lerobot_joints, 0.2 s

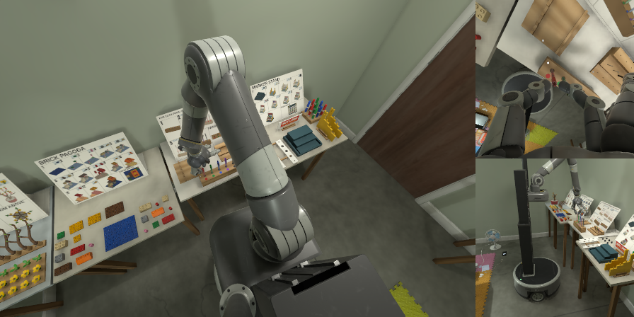R joints -10 44 12 118 -45 19 99, 518 150 945, 10 -2 -99, 67 -74 8, 14, tips 0 -19 176, 30 124 157, 0 18 178, -30 124 157. Torso joints 942. Base. Head -20 58. Camera 5 133 1797, 50 -18 -85, -34 -94 0
{"j1.pos": -9.6, "j2.pos": 44.3, "j3.pos": 11.6, "j4.pos": 118.0, "j5.pos": -45.2, "j6.pos": 19.5, "j7.pos": 99.2, "grip.pos": 9, "thumb_x.pos": 0.0, "thumb_y.pos": -19.5, "thumb_z.pos": 176.0, "index_x.pos": 30.3, "index_y.pos": 124.4, "index_z.pos": 157.0, "middle_x.pos": 0.0, "middle_y.pos": 17.6, "middle_z.pos": 178.3, "ring_x.pos": -30.3, "ring_y.pos": 124.3, "ring_z.pos": 157.4, "t1.pos": 942.1, "forward.pos": 0.0, "left.pos": 0.0, "turn_left.pos": 0.0, "pan.pos": -19.9, "tilt.pos": 58.0}

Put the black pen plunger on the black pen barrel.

{"j1.pos": -8.6, "j2.pos": 42.9, "j3.pos": 12.6, "j4.pos": 118.5, "j5.pos": -44.7, "j6.pos": 20.7, "j7.pos": 97.9, "grip.pos": 9, "thumb_x.pos": 0.0, "thumb_y.pos": -19.2, "thumb_z.pos": 175.9, "index_x.pos": 30.3, "index_y.pos": 124.2, "index_z.pos": 157.3, "middle_x.pos": 0.0, "middle_y.pos": 17.9, "middle_z.pos": 178.3, "ring_x.pos": -30.3, "ring_y.pos": 124.3, "ring_z.pos": 157.0, "t1.pos": 942.2, "forward.pos": 0.0, "left.pos": 0.0, "turn_left.pos": 0.0, "pan.pos": -19.9, "tilt.pos": 58.0}
